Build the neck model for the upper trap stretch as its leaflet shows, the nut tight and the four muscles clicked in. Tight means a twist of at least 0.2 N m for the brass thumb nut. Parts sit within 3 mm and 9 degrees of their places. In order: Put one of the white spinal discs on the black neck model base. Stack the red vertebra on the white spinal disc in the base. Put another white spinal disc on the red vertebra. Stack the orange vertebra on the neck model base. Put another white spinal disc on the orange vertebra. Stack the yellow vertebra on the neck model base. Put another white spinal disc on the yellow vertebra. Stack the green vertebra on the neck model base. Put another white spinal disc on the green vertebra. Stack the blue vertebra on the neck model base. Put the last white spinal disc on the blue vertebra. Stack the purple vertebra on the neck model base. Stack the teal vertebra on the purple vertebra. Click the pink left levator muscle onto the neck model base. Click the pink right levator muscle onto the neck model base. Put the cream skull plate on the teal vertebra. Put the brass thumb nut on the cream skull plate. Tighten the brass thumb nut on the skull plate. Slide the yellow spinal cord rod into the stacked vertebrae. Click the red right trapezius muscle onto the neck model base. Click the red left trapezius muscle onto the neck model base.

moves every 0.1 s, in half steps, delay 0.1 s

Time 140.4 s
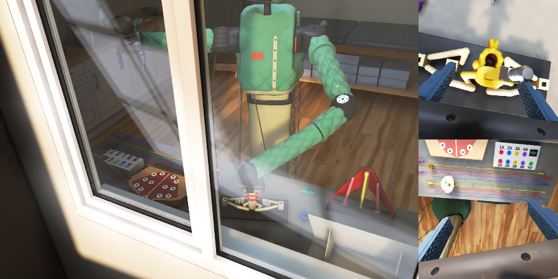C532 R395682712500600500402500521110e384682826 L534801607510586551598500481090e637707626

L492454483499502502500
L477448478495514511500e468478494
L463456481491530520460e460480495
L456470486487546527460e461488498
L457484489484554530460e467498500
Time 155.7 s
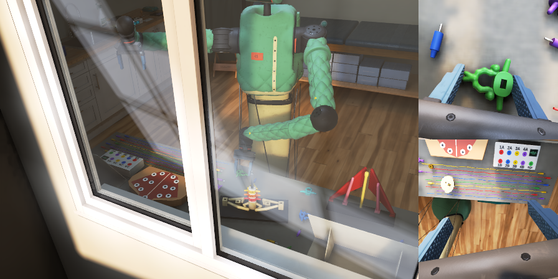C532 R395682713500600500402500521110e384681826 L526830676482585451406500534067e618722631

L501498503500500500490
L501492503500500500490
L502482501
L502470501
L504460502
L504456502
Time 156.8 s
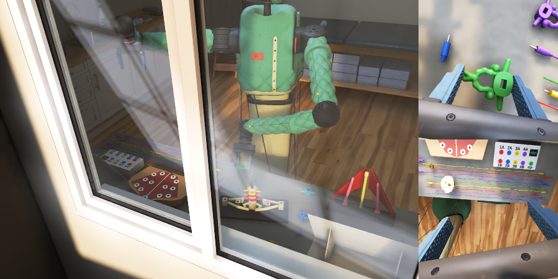C532 R395682713500600500402500521110e384681826 L526819676483586451406500534067e619715628

hold
L508470488503494503500e510478493
L512442475506484505500
L517412459514466504500
L521396450521450503500
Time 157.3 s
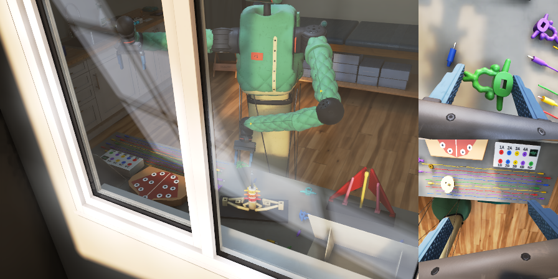C532 R395682712500600500402500521110e384681826 L527811672485587453404497526067e623711627

L520386443524440505500
L520392441522436501500
L521396439519432498500e536464494
L521404439515430496500e522464495
L519408434510430493500e515472496
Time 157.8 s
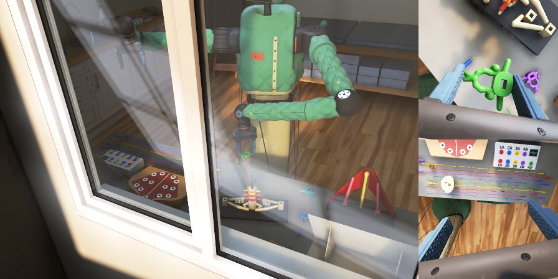C532 R395682713500600500402500521110e384681826 L532784657507594468405496469067e639701624

L521416430504432491500e506476496
L521426417500430487500e495476496
L517440405496430485500e482452492
L513462391492432483500e457420489
L506478382488434483500e441416490
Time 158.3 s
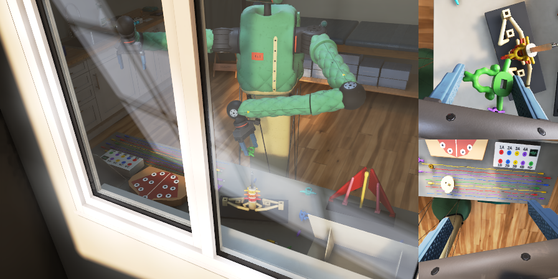C532 R395682713500600500402500521110e384681826 L536766638530593481437504422067e642692623

L500490385485442484500e430428494
Re496502489 L498500400485454484500e432448500
L498510428489470491500e443480500
L499518460494484495500
L503510484
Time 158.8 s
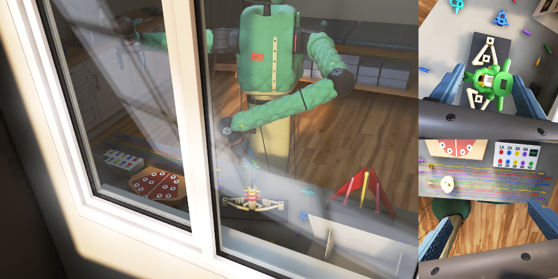C532 R395682712500600500402500521110e384682826 L536766609550586491482500402067e629675622

hold
L504498502
hold
hold
hold
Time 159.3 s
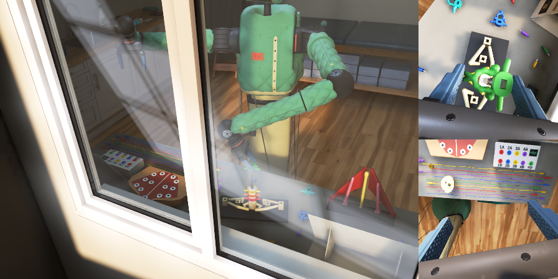C532 R395682713500600500402500521110e384682826 L536767608550586491483499401067e628676622

L501498503
L501498503
hold
hold
L507500510
L508502517
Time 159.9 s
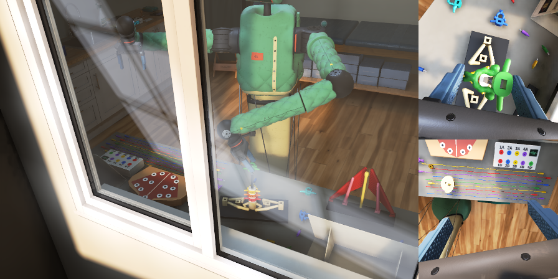C532 R395682713500600500402500521110e384682826 L536767608550586491483499402067e628676622

L508506517
L506508511
L506512507
L503514503
L504516502
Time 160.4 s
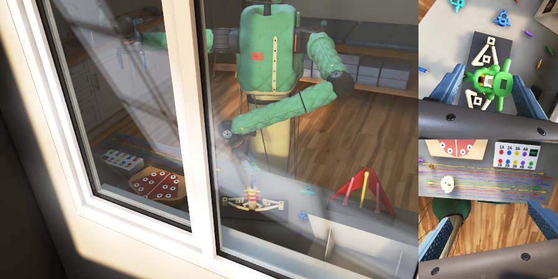C532 R395682713500600500402500521110e384682826 L537770611550586491483499402067e628678622

L504518502
L504520502
L501522503
L501526503
L504534500e481524502
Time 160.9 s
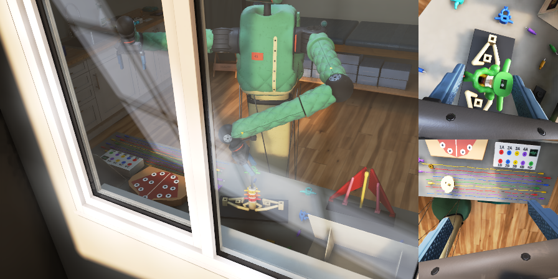C532 R395682713500600500402500521110e384682826 L537775611551586491483499402067e627681622

L504548500e477526503
L504558500
L504560500
L504554500
L504544500
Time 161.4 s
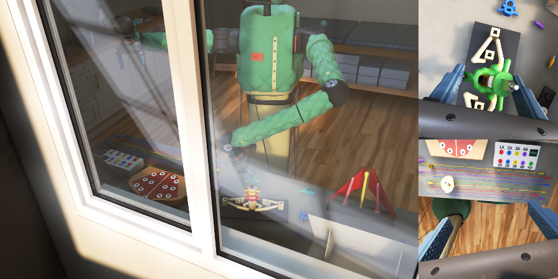C532 R395682713500600500402500521110e384682826 L537788611551586491483500402067e625688622

L504530500
L504514500
hold
hold
L504498500500500500515
hold
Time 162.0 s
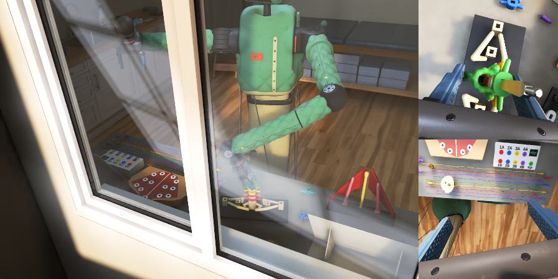C532 R395682713500600500402500521110e384682826 L537795611550586491482500402067e624693623

hold
hold
L499492502
L490472502
L479452502499502502500
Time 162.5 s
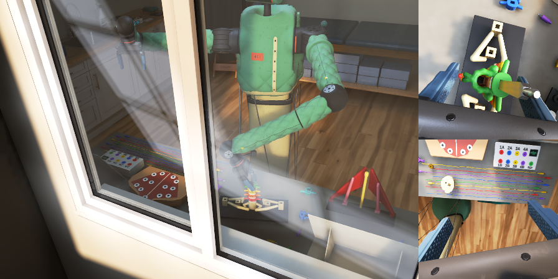C532 R395682712500600500402500521110e384682826 L537795611551586491482500402082e624693623

L459436492506518505500e470470499
L442432482514536509461e461462499
L428446476516552512500
L423470476518560513500
L423488471516566512500
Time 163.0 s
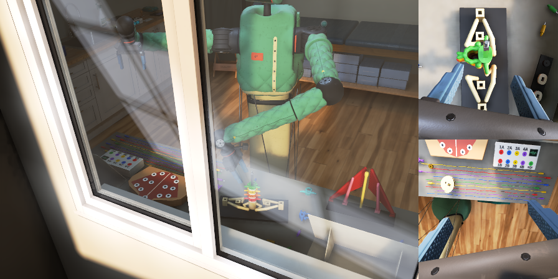C532 R395682713500600500402500521110e384682826 L524782607543589487460506408070e619684623

L432502462514568513500e460506506
L447520453512570512500e473512505
L462532443508570512500e485524504
L478540437504568511500e497530503
L488540431501570512500e504528502
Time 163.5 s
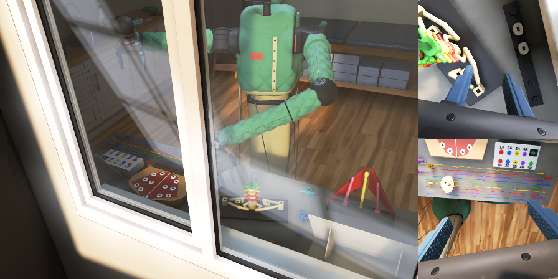C532 R395682713500600500402500521110e384682826 L507785595521595478411509454043e613685623

L499546429498570510500e513530501
L508552431493570510500e523536502
L517562431491570511500e528544502
L523564431487568509500e531544503
L526566435485562509500e520548505
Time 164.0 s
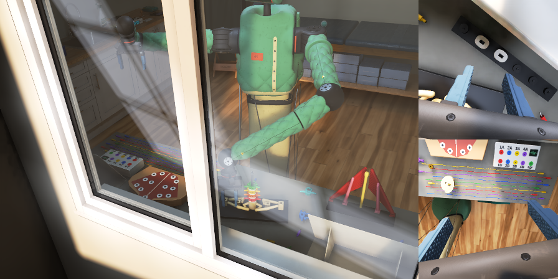C532 R395682713500600500402500521110e384682826 L507799576496595469401501516043e620692623

L526566439486552507500
L519560454489534506500
L510548474492516503500
L504524491
L503506497
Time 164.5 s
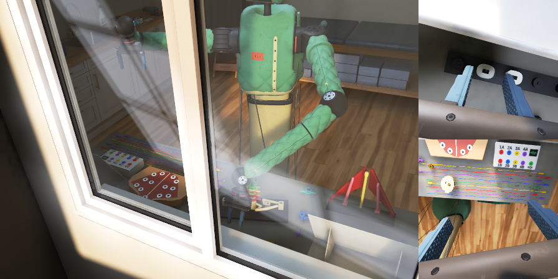C532 R395682713500600500402500521110e384682826 L510814564481591464412500547043e625701624

hold
hold
hold
hold
hold
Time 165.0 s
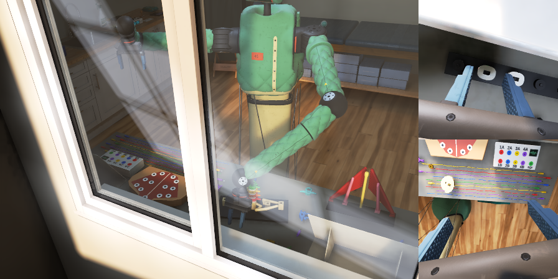C532 R395682713500600500402500521110e384681826 L511815564481591464412500547043e625702625

hold
hold
L502516501500502500500
L498534499502504501500
L497546497502504501500
L496544494500504500500
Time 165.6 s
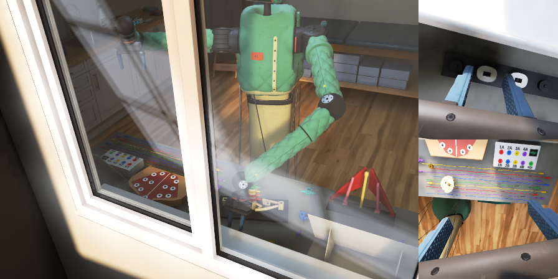C532 R395682713500600500402500521110e384682826 L510820563480592465412500548043e624705625

L499536497
L500524500e472524509
L502510501
hold
hold
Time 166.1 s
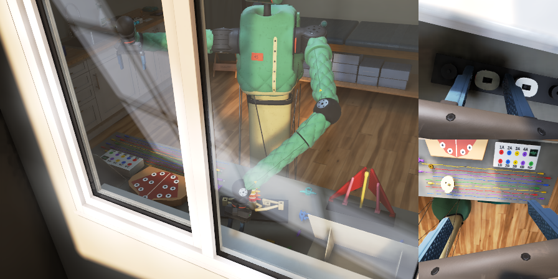C532 R395682712500600500402500521110e384682826 L509828562480592465413500549043e620711627

L502496501499500502460
L502496501500500500460
L504496502500500500460
L501496503500500500490
L503492503500500500490
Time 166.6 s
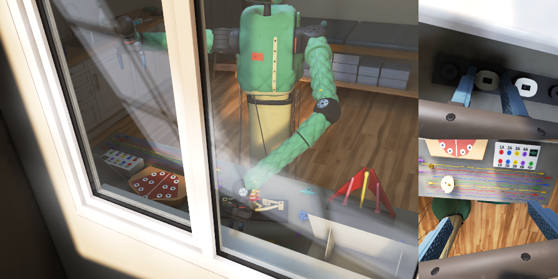C532 R395682712500600500402500521110e384682826 L510828562480591465413500549034e620711627

L501480503500500500490
L504468502
L502458501
L502454501
L504456502
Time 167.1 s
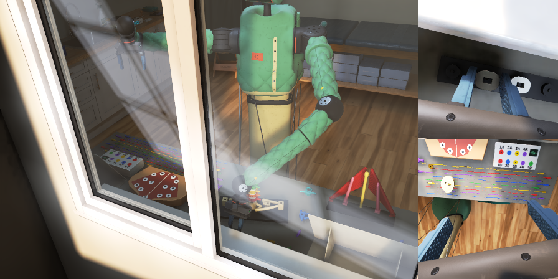C532 R395682713500600500402500521110e384682826 L509822562480591465413500549034e622707626

L504468502
hold
hold
hold
L507472510e496488498
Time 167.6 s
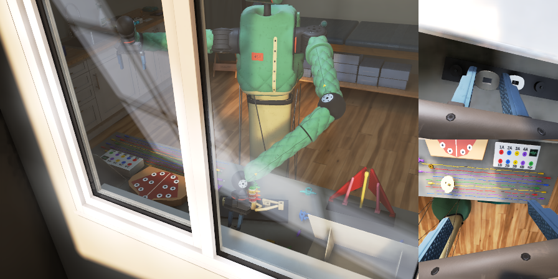C532 R395682713500600500402500521110e384682826 L509816562480592465413500549034e623704625

L514446517e510468493
L522416528e527450490
L530404540501498498500e537442491
L538394546496484485500e513428491
L544396553491470472500e479418493
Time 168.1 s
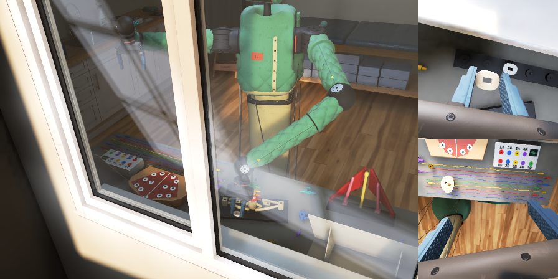C532 R395682713500600500402500521110e384682826 L514799568482591464412501548034e632692623

L540396562489464471500
L536402570490466478500
L537408578494476489500
L539412584497488497500
L543424588500494500500e531450503
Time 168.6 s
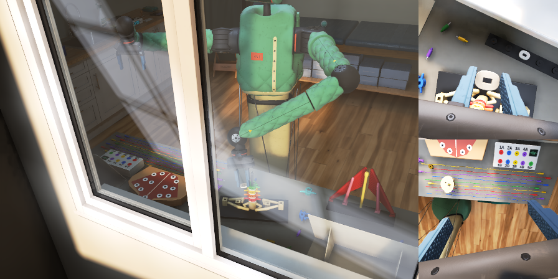C532 R395682712500600500402500521110e384682826 L524774586508589455405520524034e633671622

L545434593500496500500e529456504
L540464589501496498500e516476503
L533494581501496498500
L524518557
L520524533
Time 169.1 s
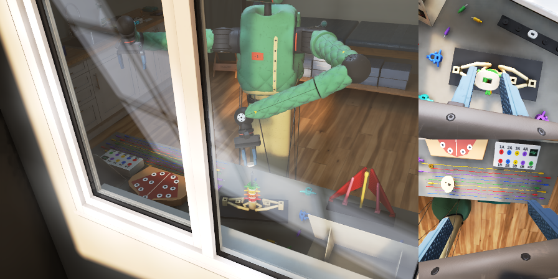C532 R395682713500600500402500521110e384682826 L533764607509589455404520520034e643662623

L514516513
hold
hold
hold
hold
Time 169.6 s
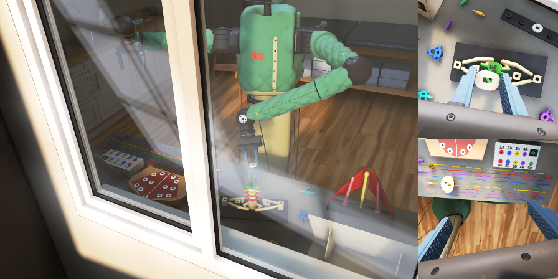C532 R395682712500600500402500521110e384682826 L535768610509589456404520520034e644664623

L501498503
hold
L501500503
hold
hold
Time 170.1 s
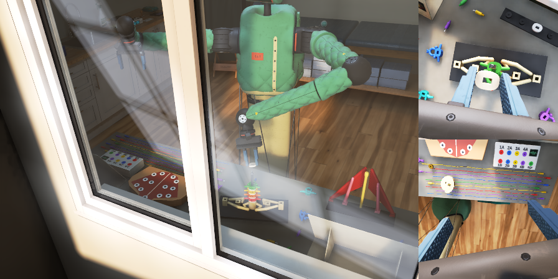C532 R395682712500600500402500521110e384682826 L535768610509589456404520520034e644664623

hold
L500496496
L499496488
L500496487500498500500
L500496487
L500498487
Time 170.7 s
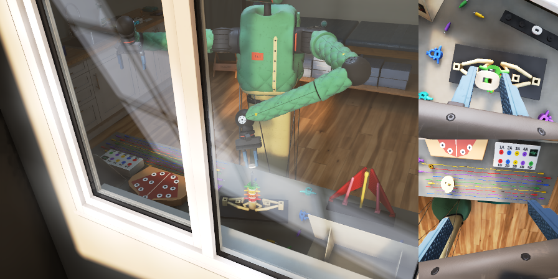C532 R395682713500600500402500521110e384682826 L534768607510589456404520520034e643664623

L500500487
L501504489
L501508494
L501510498
L502514501
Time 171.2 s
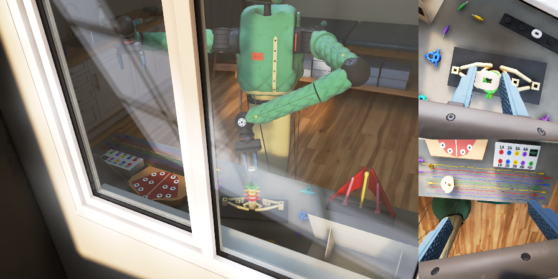C532 R395682713500600500402500521110e384682826 L533769604510589456404520520034e643665623

L503518503
L503522503
L502524501
L502526501
L502532501e481524498
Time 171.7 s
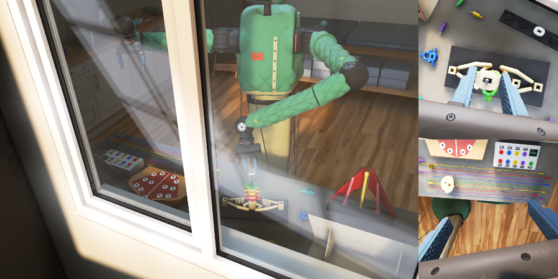C532 R395682713500600500402500521110e384682826 L533775604510589456404520520034e641669622

L502542501499500502500e481530498
L502554501e479538497
L502568501
L502558501
L502544501
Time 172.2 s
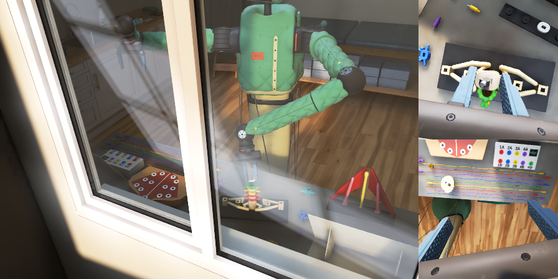C532 R395682713500600500402500521110e384681826 L533786604509589455404520519034e639675622

L502524501
hold
hold
hold
hold
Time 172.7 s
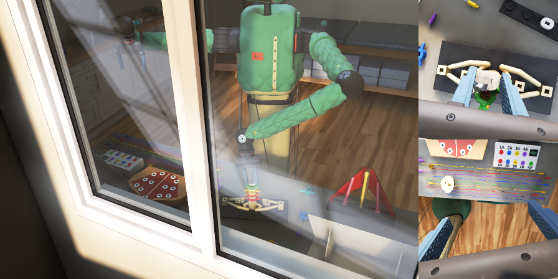C532 R395682713500600500402500521110e384681826 L533790604510589455404520519034e638678622

hold
L502500501503500508500
L502500501504498515500
L502498501504498520500
L502496501503498517500
L502494501502498519500
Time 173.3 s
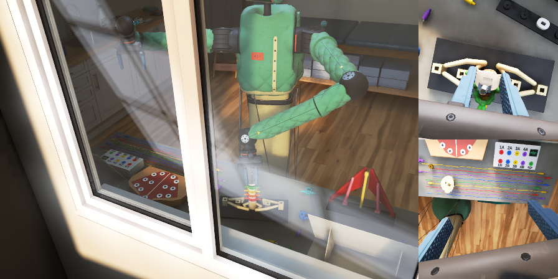C532 R395682712500600500402500521110e384681826 L533790604503591458402511518034e644680622

L502494501502498519500
L502498501503498512500
L502502501
L502506501
L502506501
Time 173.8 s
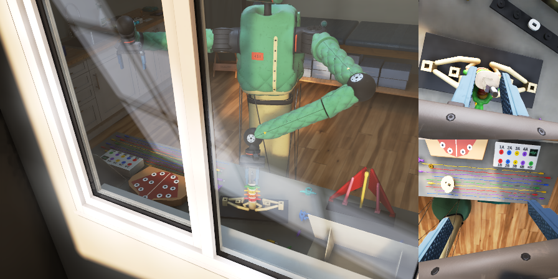C532 R395682713500600500402500521110e384682826 L533790604493591460401500517034e651683623

hold
L502498501
hold
hold
L502498501500500500514
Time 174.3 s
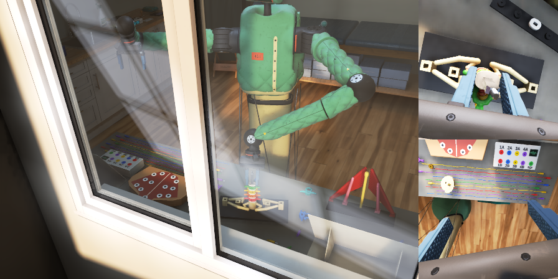C532 R395682713500600500402500521110e384682826 L533791604493591460401500517034e651683623

L502498501500500500509
hold
hold
hold
hold
L504486506
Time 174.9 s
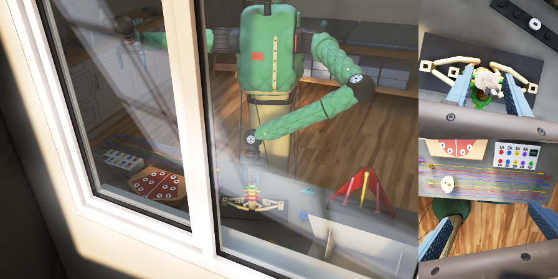C532 R395682712500600500402500521110e384682826 L533791604493591460401500517043e650683623

L506470511
L510458522
L517458539502496501500e504476500
L534468551503484503540e516492503
L552486555506466505540e531510505
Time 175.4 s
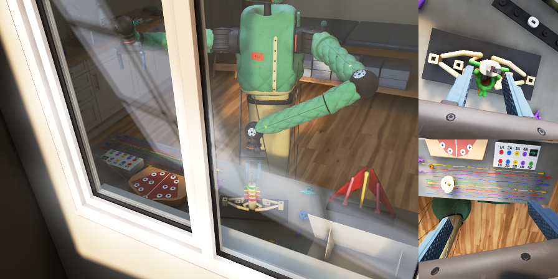C532 R395682713500600500402500521110e384682826 L536784610493592461401499515043e653679624

L573502547511452505540
L585508530513446506540
L592506510513440506522
L599506491511434505500
L596508474508432502500e553516518
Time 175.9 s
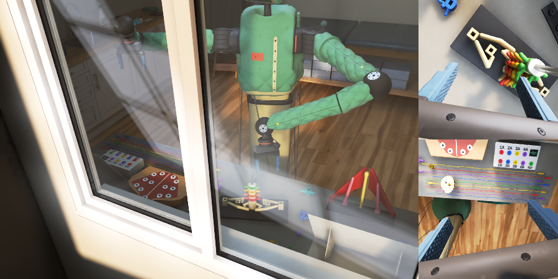C532 R395682712500600500402500521110e384682826 L556785618504595469405494469086e668683627

L594518464507430499500
L579534457504432495500
L570554449503432493500
L559568439501432489500e481544498
L555580433498432486500e461550493
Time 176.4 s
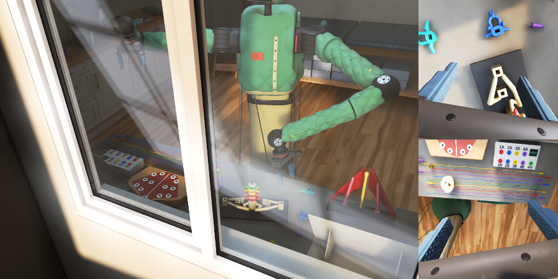C532 R395682713500600500402500521110e384682826 L577794606523596482442499418086e680690632

L546582433496440485500e455552493
L540578441493450486500e452554493
L533566456494466489500e458548496
L522552475496484494500e468538498
L514534489496494498500e478524499
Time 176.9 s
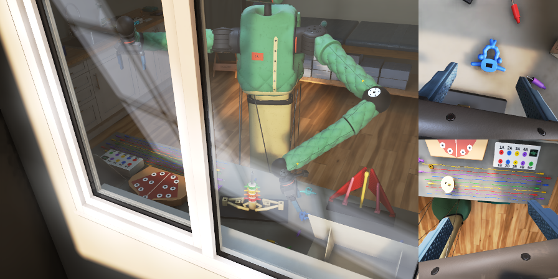C532 R395682712500600500402500521110e384682826 L587814591540591494484501401086e672702631

hold
L502500501
hold
hold
hold
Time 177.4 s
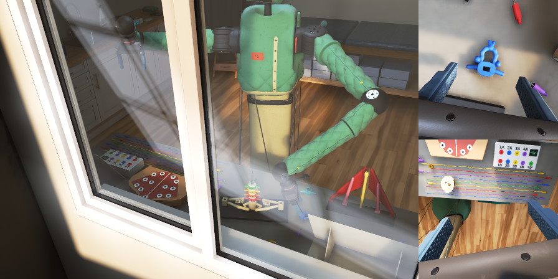C532 R395682713500600500402500521110e384682826 L588818590540591493485499401086e670705631

hold
L503496499
hold
hold
hold
L505516503
